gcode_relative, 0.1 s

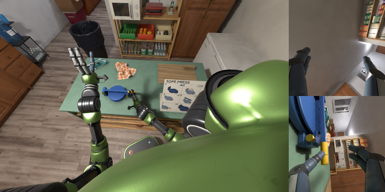R 526 -116 111, 100 3 5, -5 0 100, 60, tips 0 -39 145, 12 37 146, -12 38 146. L 556 48 535, 61 -23 76, 72 -26 -65, 126, tips 0 75 145, 12 -74 147, -12 -74 147. Base. Camera 92 -29 818, 45 -22 -87, -43 -90 0

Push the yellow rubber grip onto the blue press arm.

T1 G91 G1 X0.2 Y-0.3 Z-0.4 A0.0 B0.0 C0.0 S60.1
